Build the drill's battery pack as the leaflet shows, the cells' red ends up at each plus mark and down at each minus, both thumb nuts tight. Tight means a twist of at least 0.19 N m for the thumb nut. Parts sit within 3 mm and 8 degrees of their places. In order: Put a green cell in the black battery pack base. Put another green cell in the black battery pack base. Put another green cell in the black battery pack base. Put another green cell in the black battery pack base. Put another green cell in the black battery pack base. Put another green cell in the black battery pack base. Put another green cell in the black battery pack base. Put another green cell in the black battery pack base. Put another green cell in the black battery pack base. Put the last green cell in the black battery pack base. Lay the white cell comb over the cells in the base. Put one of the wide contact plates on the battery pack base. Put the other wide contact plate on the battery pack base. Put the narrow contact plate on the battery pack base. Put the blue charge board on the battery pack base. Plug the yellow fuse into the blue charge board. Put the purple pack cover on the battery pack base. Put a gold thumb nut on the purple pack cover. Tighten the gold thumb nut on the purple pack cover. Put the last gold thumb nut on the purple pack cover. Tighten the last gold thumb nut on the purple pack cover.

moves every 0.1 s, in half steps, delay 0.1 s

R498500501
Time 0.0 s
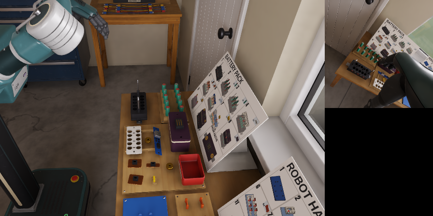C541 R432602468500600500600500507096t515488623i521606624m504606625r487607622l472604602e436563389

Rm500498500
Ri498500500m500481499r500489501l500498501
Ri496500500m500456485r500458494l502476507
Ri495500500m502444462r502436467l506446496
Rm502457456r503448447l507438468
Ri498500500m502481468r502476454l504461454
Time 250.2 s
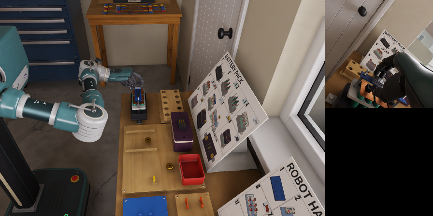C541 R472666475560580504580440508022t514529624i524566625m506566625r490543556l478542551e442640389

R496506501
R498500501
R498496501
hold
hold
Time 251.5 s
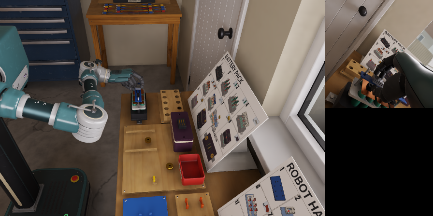C541 R472667475560580504580440508021t514530624i524566625m506566625r490543556l478542551e442641389

R498506501
R498498501
hold
hold
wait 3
R496498501t501504499i499496499m499496499
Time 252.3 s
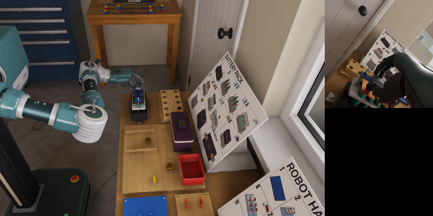C541 R472667475560580504580440508021t515530623i524566625m507566625r490543556l478542551e442641389

R494496500t500501500i500499500m500499500
R492494501t500499500i500501500m500501500
R489494500t500499500i500501500m500501500
R487492500t500498500i500502500m500502500
R490494502t500498500
R494496502t500494500i500505500m500506499r500499502l500499501
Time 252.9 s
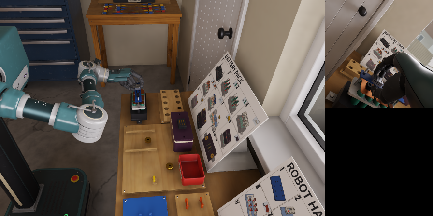C541 R470666474560580504580440508027t515527623i524569625m507569626r490543556l478542551e442641390

Rt500492501i500506500m500507500r500497503l500499504
Rt500492501r500498506l500499503
Ri500503500r500500504l501499505
R498498501t500497500r500500503l500500503
R498490501r500500502l500500503
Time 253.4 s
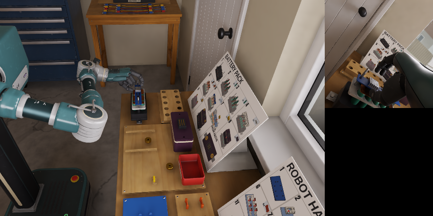C541 R470666475560580504580440508042t515519624i524575625m507576625r490541562l478540556e442641390

R498480501r500500502l500500502
R497470499r500500502
R497464497499500503500m499500500r500500502
R500466494499500509500r500500502l500500501
R503470490498500513500e507480489
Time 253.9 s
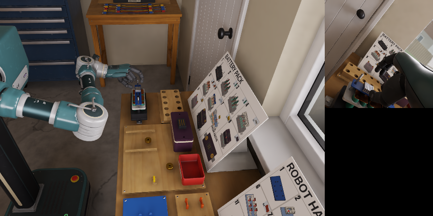C541 R470659474558581504581441509043t515518624i524576625m506576625r490541564l478540558e443638389

R505476490500500517500r500499501
R503480490499500520500l501499501
R502482489499500520500
R502482489500500517500
R501486491498500513500
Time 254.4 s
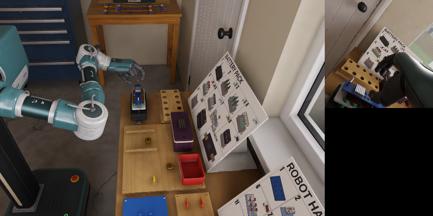C541 R471653471544590503589456509043t515518624i524576625m506576625r490540566l479539560e444635386

R500490494499500509500
R501494496498500507500
hold
hold
R498498501500500500500
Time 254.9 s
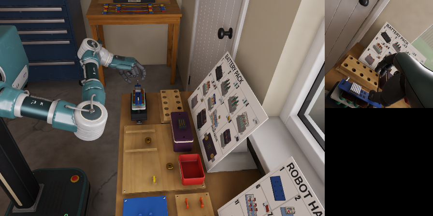C541 R471652469537593503592463509043t515518624i524576625m506576625r490540566l479539560e444634385

hold
hold
hold
Rt500496501i499505501m500496498
Rt500488502i497514502m499482488
Rt500478500i495523500m499470469
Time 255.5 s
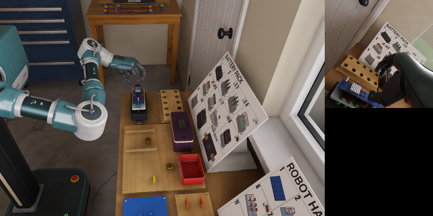C541 R471651469537593503592463509046t514516625i523579626m506574624r490540566l479539560e444634385

Rt501475498i493523497m500472459
Rt501481497i494516496m501485466
Ri496508498m501496482
Rm501499493
Rt500499500m500500495
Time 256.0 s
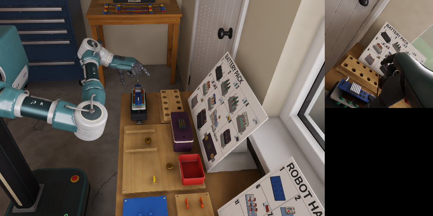C541 R471651469537593503592463509071t515488623i515606623m506543579r490540566l479539560e444634385

hold
Rm500501497
R498500501t500508502i500497501
R502500489501500502500t500512502i500492502
R506502475499500504500t500511501i500487502
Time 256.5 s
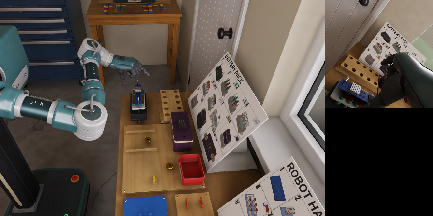C541 R472651468537593503593463509064t515494625i515603625m506544574r490540566l479539560e444635384

R510502456498500507500t500511500i500485501e500496453
R512502445499500509500t500509500i500489500
R517502430500500511500t500510500i500490500
R520504419500500513500t500511500i500489500
R521502412498500513500t500510500i500489500e480494409
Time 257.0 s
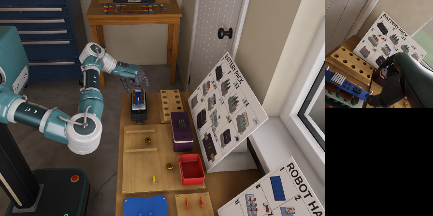C541 R476653451528596502595472509039t515510625i515583626m506544574r490540566l479539560e442635367

R521500412498500513500t500509500i500489500
R522500413498500513500t500509500i500488500
R523502415499500515500t500509500i500487500
R523502415499500515500t500510500i500493500e464484424
R522504413498500513500i500496499
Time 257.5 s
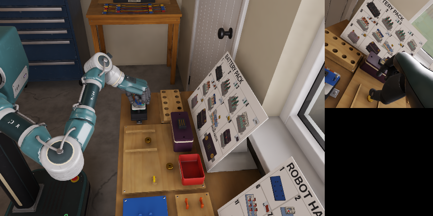C541 R482653427515599502598485510016t515524625i515565626m506544574r490540566l479539560e434632345

R521504412497500516500t500505498i501493498m500500499l500500499
R521508412498500518500t500502500i500497500m500500501l500501500
R522510413499500515500t500501499i499500500m500500501l500501500
R522514413500500513500t500505499i500498499m500500499r500501499l500500499
R520518414t500501500i499500500m500500499r500501500l500499500
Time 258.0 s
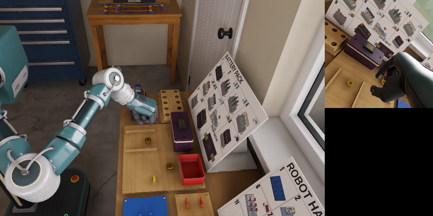C541 R487656402500600501599500510008t516529624i515562625m506544575r490540566l479540559e423629329

R517526417499500503500t500501500i500499500
R516534422t500503499i501496499m500500499r500500499l500500499e455494457
R517540424t501509498i502490497m500500497r500500497l501500497
R515542424
R512544428t500506499m500500497r500500497l501501497
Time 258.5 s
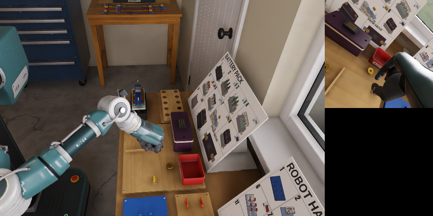C541 R492666380499600501599501510000t516537622i517553623m506544571r490540563l479539557e411628318

R509550442t499494502i498509503m500500502r500500502l500500502
R507554461m500499503r500500502l500500502
R504552482l500499502
R501542496m500500502r500500502l500500502
R498528501
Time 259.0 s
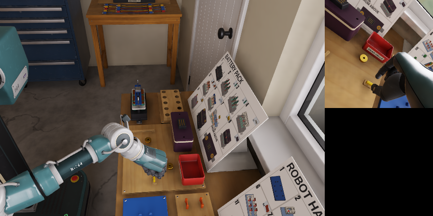C541 R494678370499600501599501510006t515532624i515561625m506543574r490540565l479539558e406630315

R498516501
hold
R499500503
hold
hold
hold
